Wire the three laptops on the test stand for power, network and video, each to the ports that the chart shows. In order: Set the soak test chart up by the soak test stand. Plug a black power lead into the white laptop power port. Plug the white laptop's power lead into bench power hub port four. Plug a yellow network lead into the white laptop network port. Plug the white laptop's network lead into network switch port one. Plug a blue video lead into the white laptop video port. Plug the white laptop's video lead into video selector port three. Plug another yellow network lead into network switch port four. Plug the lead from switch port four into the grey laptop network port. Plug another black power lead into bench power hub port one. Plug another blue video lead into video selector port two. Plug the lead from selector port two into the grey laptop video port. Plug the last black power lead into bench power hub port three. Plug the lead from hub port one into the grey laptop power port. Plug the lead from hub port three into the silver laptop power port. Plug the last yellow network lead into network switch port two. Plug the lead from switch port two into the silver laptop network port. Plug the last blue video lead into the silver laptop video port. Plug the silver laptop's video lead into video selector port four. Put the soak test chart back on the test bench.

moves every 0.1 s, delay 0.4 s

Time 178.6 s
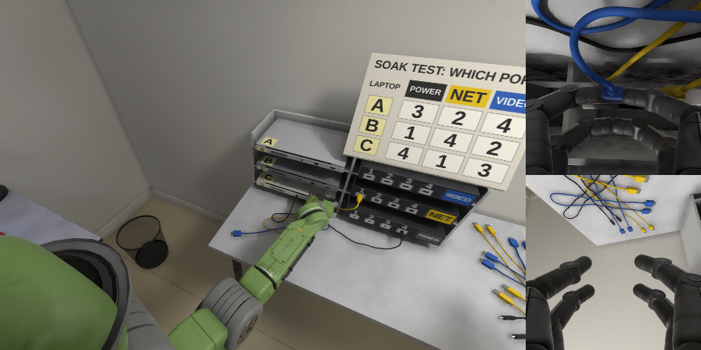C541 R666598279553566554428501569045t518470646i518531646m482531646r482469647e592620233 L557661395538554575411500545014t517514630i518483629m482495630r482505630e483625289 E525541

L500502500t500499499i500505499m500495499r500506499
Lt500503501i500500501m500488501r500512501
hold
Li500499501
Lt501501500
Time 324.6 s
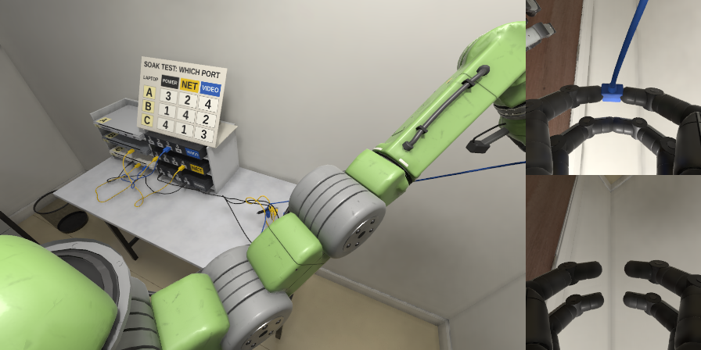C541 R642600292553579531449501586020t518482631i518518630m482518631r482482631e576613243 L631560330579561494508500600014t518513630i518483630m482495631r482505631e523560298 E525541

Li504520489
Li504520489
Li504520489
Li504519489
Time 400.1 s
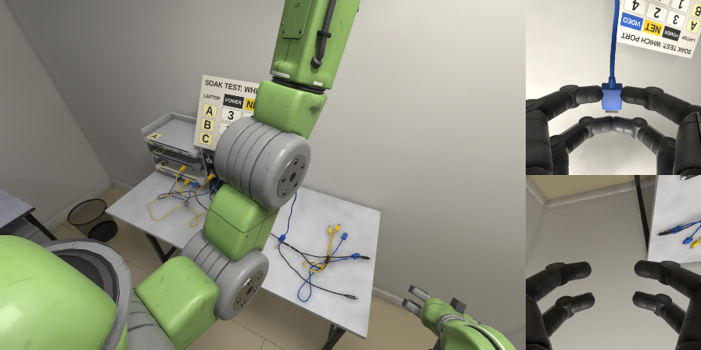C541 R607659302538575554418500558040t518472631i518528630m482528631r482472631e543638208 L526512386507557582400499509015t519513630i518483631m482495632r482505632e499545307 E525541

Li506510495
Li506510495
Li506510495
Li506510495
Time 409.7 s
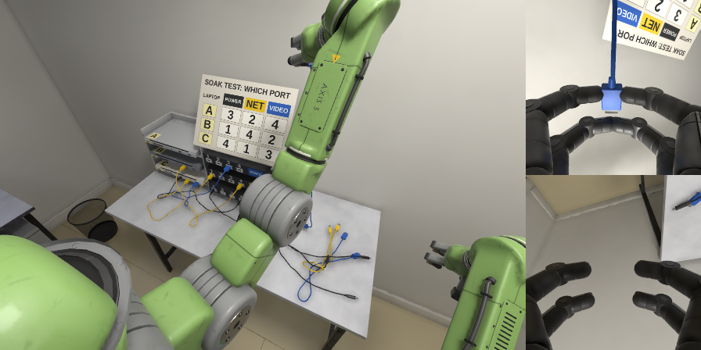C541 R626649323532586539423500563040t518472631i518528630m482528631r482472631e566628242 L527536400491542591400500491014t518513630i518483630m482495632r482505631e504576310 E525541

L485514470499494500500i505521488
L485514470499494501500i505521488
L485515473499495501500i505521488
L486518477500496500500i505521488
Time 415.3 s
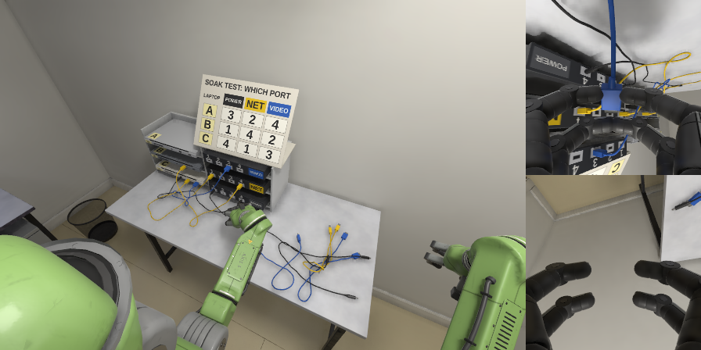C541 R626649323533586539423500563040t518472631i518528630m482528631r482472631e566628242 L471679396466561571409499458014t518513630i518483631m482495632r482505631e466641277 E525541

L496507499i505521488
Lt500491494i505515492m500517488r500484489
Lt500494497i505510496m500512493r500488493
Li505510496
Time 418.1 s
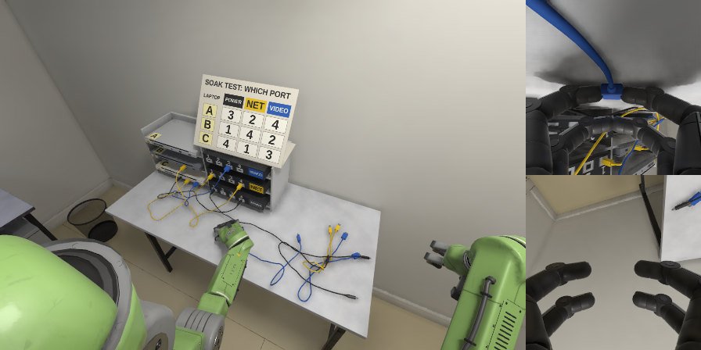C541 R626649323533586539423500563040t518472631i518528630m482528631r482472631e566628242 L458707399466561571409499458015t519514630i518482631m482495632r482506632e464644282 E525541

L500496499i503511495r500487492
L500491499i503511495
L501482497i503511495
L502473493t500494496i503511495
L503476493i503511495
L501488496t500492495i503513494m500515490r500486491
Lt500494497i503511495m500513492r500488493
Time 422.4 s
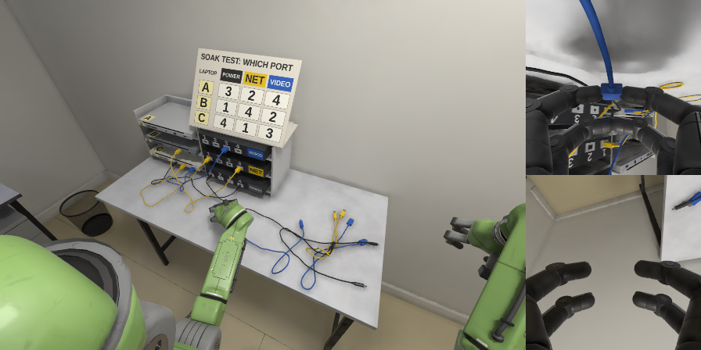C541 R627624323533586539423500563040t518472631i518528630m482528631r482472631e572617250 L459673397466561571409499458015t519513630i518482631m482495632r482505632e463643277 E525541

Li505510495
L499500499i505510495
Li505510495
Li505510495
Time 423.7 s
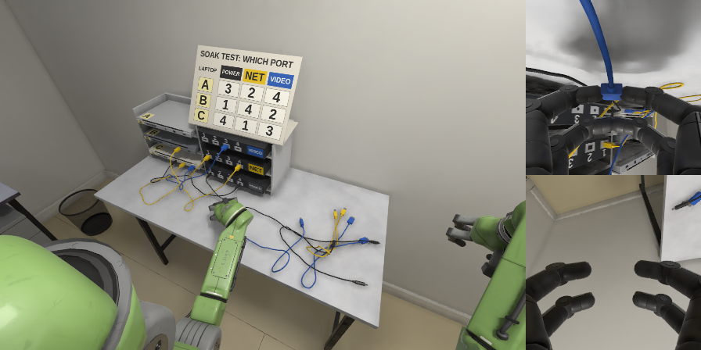C541 R627621323533586539423500563040t518472631i518528630m482528631r482472631e572616250 L459671397466561571409499458015t519513630i518482631m482495632r482505632e463643277 E525541

Li505510496
Li505511495
Li505511495
Li505511495
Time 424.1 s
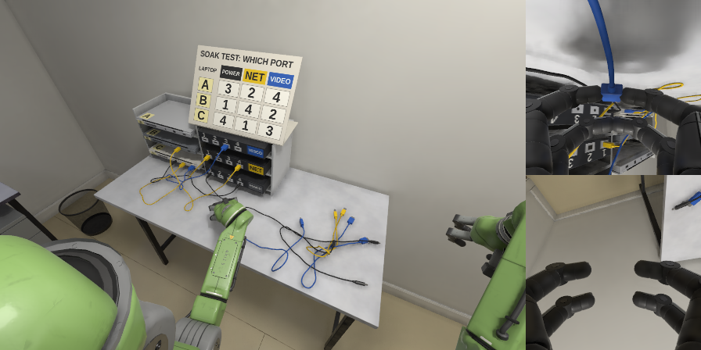C541 R627621323533586539423500563040t518472631i518528630m482528631r482472631e572616250 L459671397466561571409499458014t517513630i518482631m482495632r482505632e463643277 E525541

Li505511495
R501499497 L498496496i505510495
R502498495501501499500 L495492490i505510495
R506498492 L492483487500502500500i505511495
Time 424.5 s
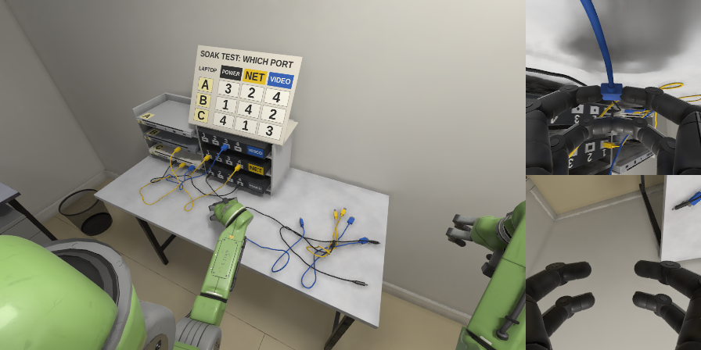C541 R627621323533586539423500563040t518472631i518528630m482528631r482472631e572616250 L459671397466561571409499458015t518513630i518482631m482495632r482505632e463643277 E525541

R509498489502502499500 L489471488500505500500i505510495
R513496485503503498500 L489463496500510500500i505510495
R517495480503504497500 L489458508499515500500t500492495i505513494m500515490r500486491
R519494478503504497500 L489454517499519500500t500491495i505515493m500517489r500484490
R521495477503505496500 L489451523499521500500t500492495i505513494m500515490r500486491
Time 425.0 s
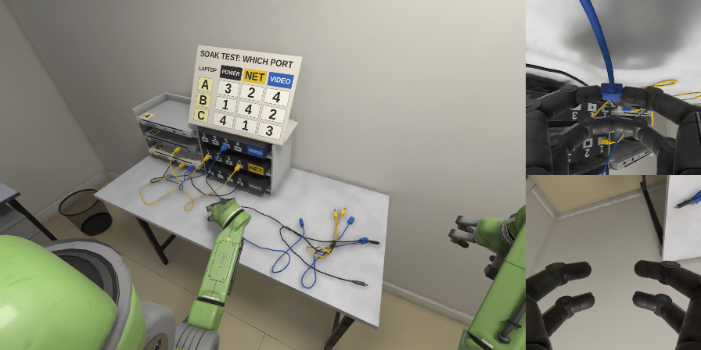C541 R628621322534585539423501564040t518472631i518528630m482528631r482472631e572616249 L458667394467561572409500459015t518513630i518482631m482495632r482505632e462643273 E525541

R521494476504505496500 L487454526499522500500t500494496i505510495m500513492r500488493
R519495475503506497500 L484458528499523500500t500492495i505512494m500515490r500486491
R516494475503507497500 L479463529499524500500t500494496i505510495m500513492r500488492
R512492474502508497500 L475466531499525499500t500492495i505512494m500515490r500486491
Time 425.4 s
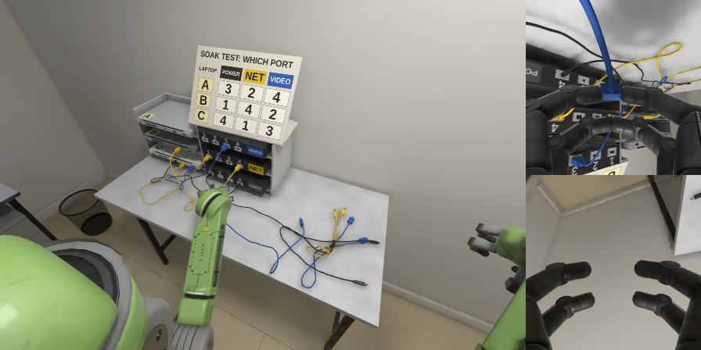C541 R634620316538583541426500568040t518472631i518528630m482528631r482472631e573618246 L454652396479562576403499474014t518513630i518483631m482495632r482505632e460640276 E525541

R508490474501509499500 L477473533500524499500t500491495i505514493m500516489r500484490
R504489474500509500500 L483481535500520500500t500490494i505516491m500518487r500482488
R501490476499509500500 L495494536501514500500t500488493i505518490m500520485r500480486
R499491479499508501500 L507506537502507499500t500487492i505520489m500522484r500479485
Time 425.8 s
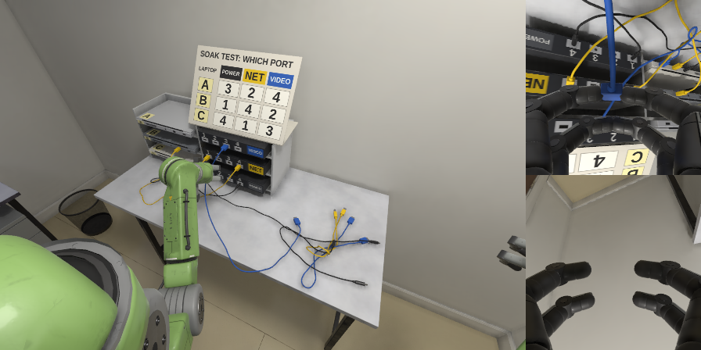C541 R644617304546578542433500574040t518472631i518528630m482528631r482472631e574620241 L448632409508563577401499512014t519513630i518483631m482495632r482505632e453631293 E525541

R499493484499507501500 L512512531502502499500i505521488m500522483r500478484
R499496489499505501500 L511511521i505521488
R500498493 L507507511i505521488
R500499496 L504503503501499500500i505521488
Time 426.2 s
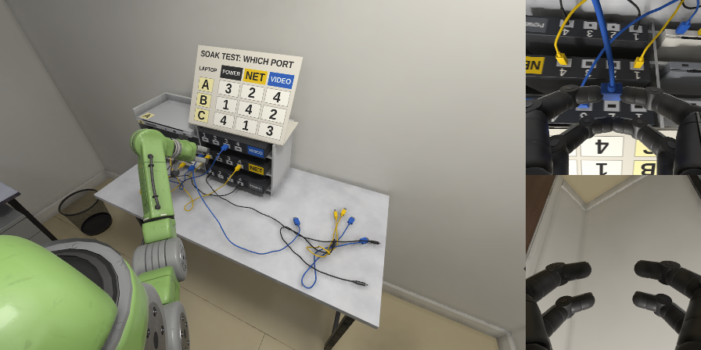C541 R646613295551577537442500581040t518472631i518528630m482528631r482472631e573619237 L442624422529563572408499539014t519513630i518483631m482495632r482505631e443618312 E525541

Lt499489493i505518490m500520486r500481486
Lt499492496i506512495m500514491r500486492
Lt500494497i505510496m500512493r500488493
Li505510496
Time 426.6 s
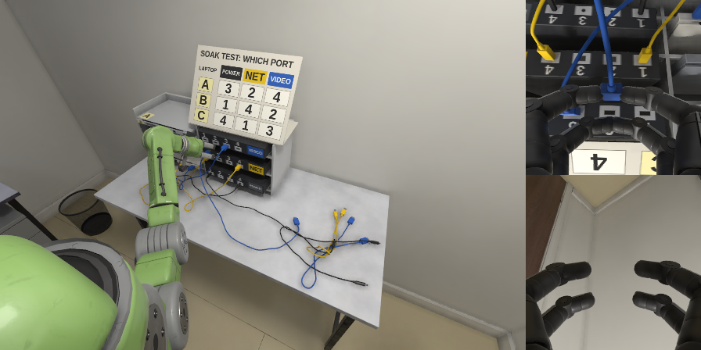C541 R646611289553578531449500586040t518472631i518528630m482528631r482472631e572618236 L446629434533562571410499543014t519513630i518483631m482495632r482505631e443615318 E525541

Li505510495m500513492
R501500498 L502500499i505510495
Li505510495
R501500498 Li505510495
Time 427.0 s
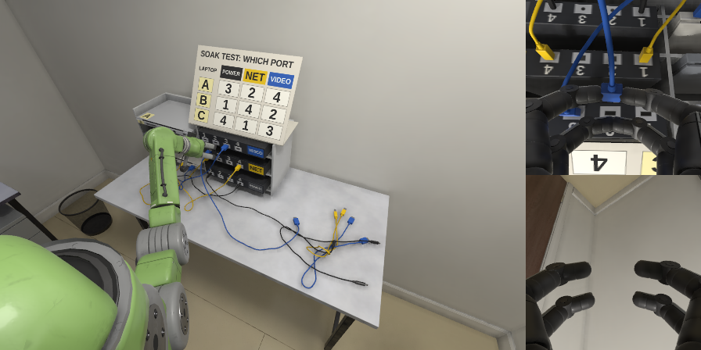C541 R646611289553579531449500586040t518472631i518528630m482528631r482472631e572618236 L446629435533561572409499542014t518513630i518483631m482495632r482505632e444615318 E525541

Li500511495
hold
hold
hold
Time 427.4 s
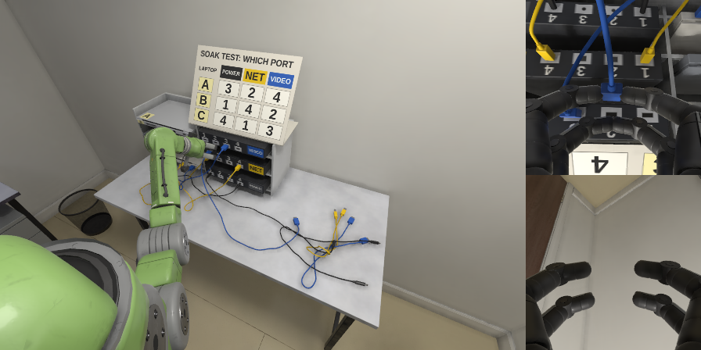C541 R646611289553579531449500586040t518472631i518528630m482528631r482472631e572618236 L447629435533561572409499542015t518513630i518483631m482495632r482505632e444615318 E525541

hold
L501497500501501499500
L502495503503501498500
L503494506504501497500
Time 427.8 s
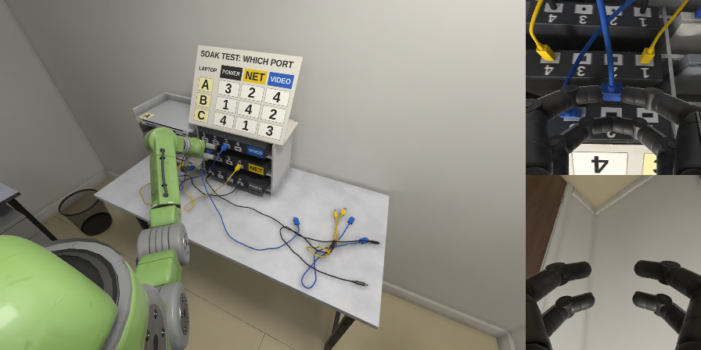C541 R646611289553579531449500586040t518472631i518528630m482528631r482472631e572618236 L447629435533561572409499542014t518513630i518483631m482495632r482505632e444615318 E525541

L505493508504501497500
L505493508503501498500
L505495507
L504495505
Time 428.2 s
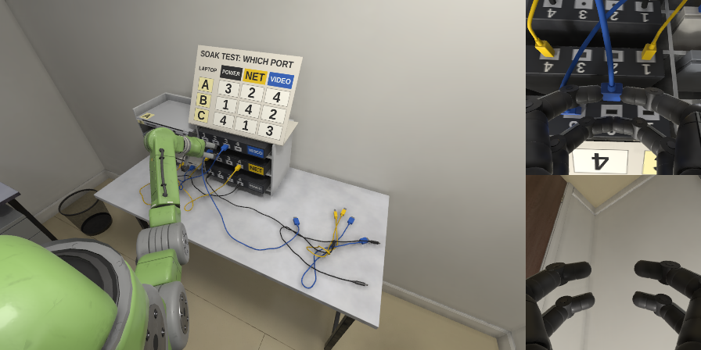C541 R646611289553579531449500586040t518472631i518528630m482528631r482472631e572618236 L447628436535559573410500543014t518513630i518483631m482495632r482505632e444615318 E525541

L503497503
hold
hold
hold
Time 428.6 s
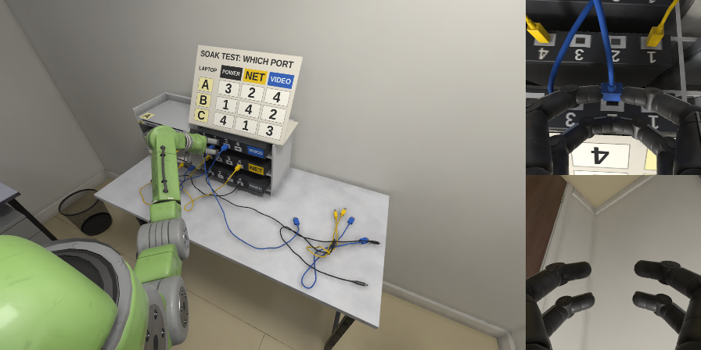C541 R646611288553579531449500586040t518472631i518528630m482528631r482472631e572618236 L449626440537556574410501544014t518513630i518483631m482495632r482505632e444614320 E525541

hold
hold
L500498499
hold
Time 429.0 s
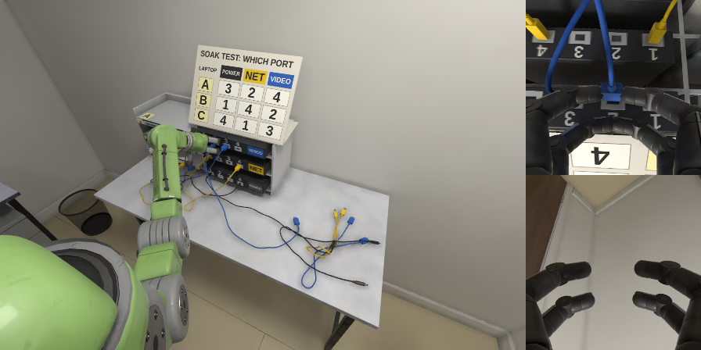C541 R646611288553579531449500586040t518472631i518528630m482528631r482472631e572618236 L450626441537556574410501544014t518513630i518483631m482495632r482505632e444613321 E525541

L499498498
hold
hold
hold
hold
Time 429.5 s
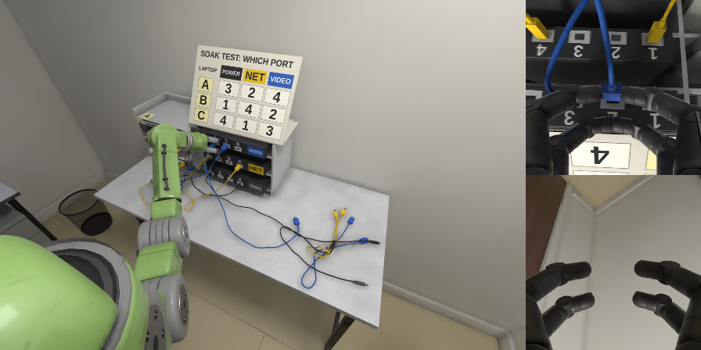C541 R646611288553579531449500586040t518472631i518528630m482528631r482472631e572618236 L450625441537556574410501544014t518513630i518483631m482495632r482505632e444613321 E525541

L502498500
L502497501
L502498500
L502499500
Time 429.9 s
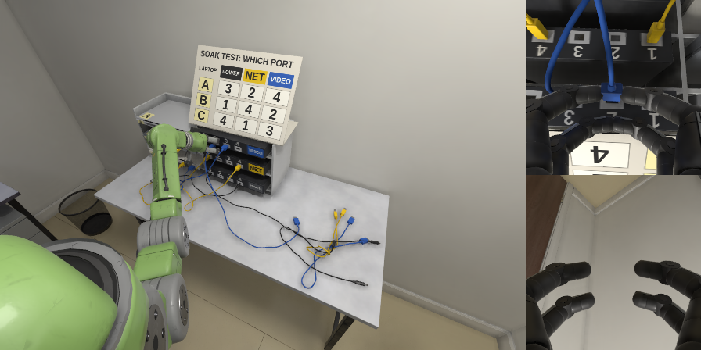C541 R646611288553579531449500586040t518472631i518528630m482528631r482472631e572618236 L449625440537556574410501544014t518513630i518483631m482495632r482505632e444613321 E525541

L502499501
L501499502501501500500
L501499502
L501498501
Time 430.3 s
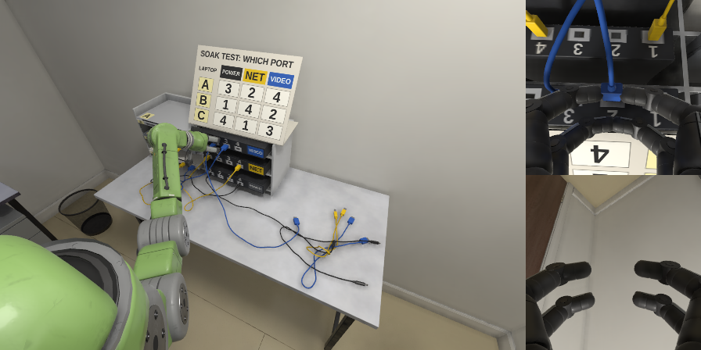C541 R646611288553579531449500586040t518472631i518528630m482528631r482472631e572618236 L450625441537556574410501544014t518513630i518483631m482495632r482505632e444612321 E525541

L502496500501500500500t500493496i500512494m500514491r500486492
L501495500503500499500t500491495i500514493m500516489r500484490
L501495500504500498500t500490495i500516492m500518488r500483489
L501496501t500489494i500518491m500520486r500481487
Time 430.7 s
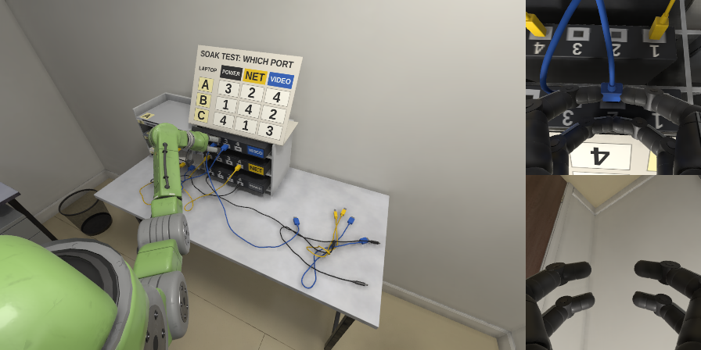C541 R646611288553579531449500586040t518472631i518528630m482528631r482472631e572618236 L450625442538555574411500545014t518513630i518483631m482495632r482505632e444612322 E525541

L501496501502499499500t500488493i500520489m500521484r500479485
Lt500486492i500521488m500523482r500477483
hold
hold
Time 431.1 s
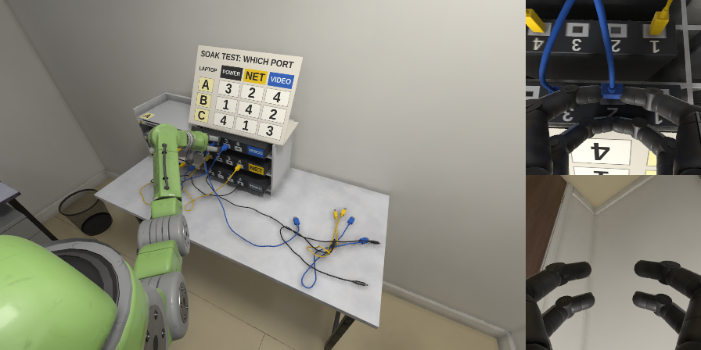C541 R646611289553579531449500586040t518472631i518528630m482528631r482472631e573618236 L451624442538553576411500545014t518513630i518483631m482495632r482505632e444613322 E525541

hold
hold
L502498499507500497500t501483488i500527482m500528476r500473477
L501497499512500494500t501482487i500528480m500529474r500472475
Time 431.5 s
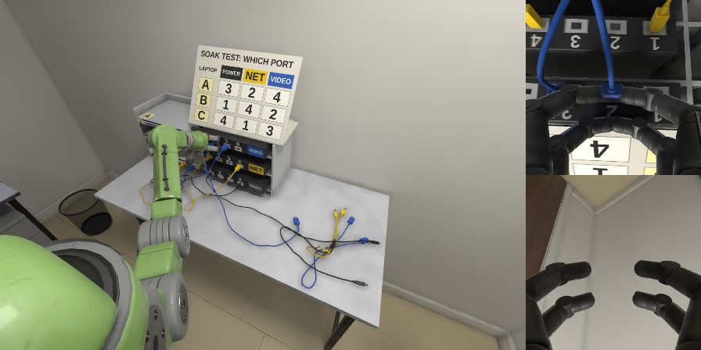C541 R646611289553579531449500586040t518472631i518528630m482528631r482472631e573618236 L450624443538551577410500544014t518513630i518483630m482495632r482505632e444613321 E525541

L501498499509500495500r500471475
L502498501505500497500t499481487
L503498503506500497500
L504498504509499496500
L504497504510499496500
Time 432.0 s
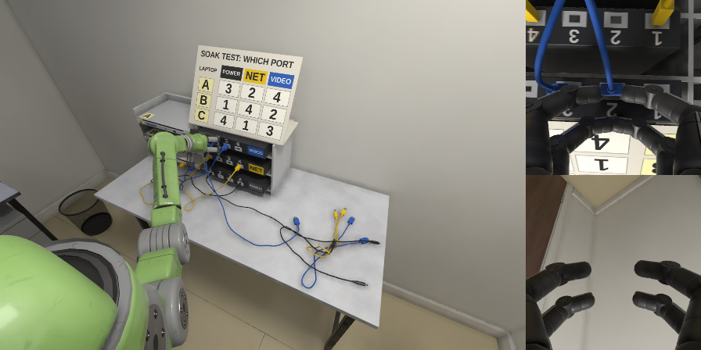C541 R646611289553579531449500586040t518472631i518528630m482528631r482472631e573618237 L450623443541542581410500545014t520513630i518483630m482495632r482505631e444616319 E525541

L505496505510500495500
L505497505510500495500
L504497505509499496500
L505498504506499497500
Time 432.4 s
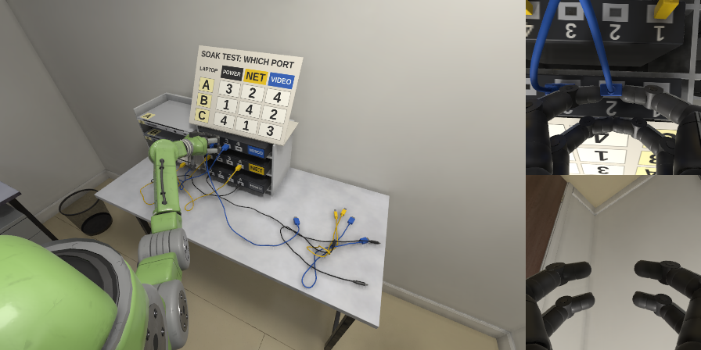C541 R646611289553579531449500586040t518472631i518528630m482528631r482472631e573618237 L451623443542533585410500544014t519513630i518483630m482495632r482505631e444620318 E525541

L506498505
L507498506i501528481
L507497506
L507496506
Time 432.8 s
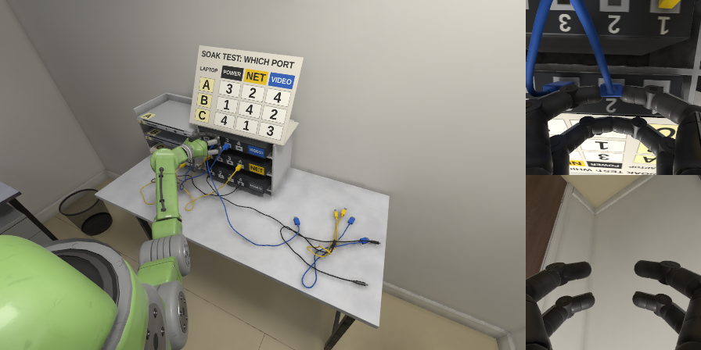C541 R646611289553579531449500586040t518472631i518528630m482528631r482472631e573618237 L451622444544522587411500545014t519513630i518482630m482495632r482505631e444623316 E525541

hold
L506496504499500501500
L505497502496500502500
L505497501497499501500
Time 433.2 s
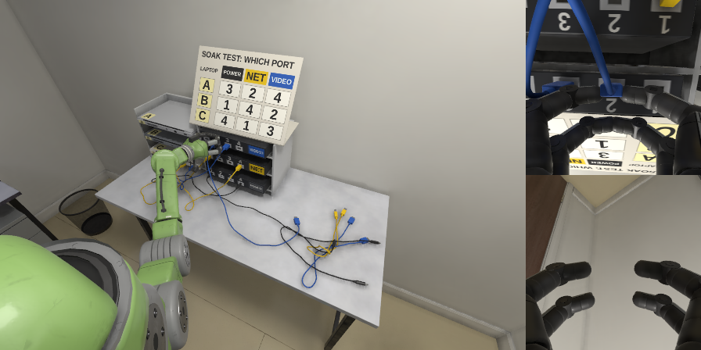C541 R646611289553578531449500586040t518472631i518528630m482528631r482472631e573618238 L451622444544520588411500545014t519513630i518482630m482495632r482505631e444623316 E525541

L505498501499499500500
hold
hold
L504498500
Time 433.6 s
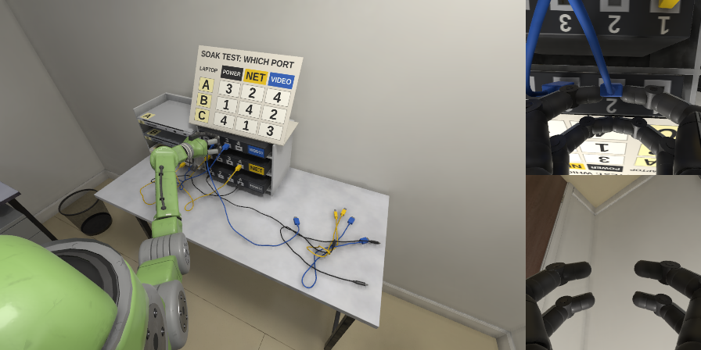C541 R646611289553579531449501586040t518472631i518528630m482528631r482472631e573618237 L451622444543525587411500545014t519513630i518483630m482495632r482505631e444622316 E525541

L504498499
hold
hold
hold
L503497499502500499500
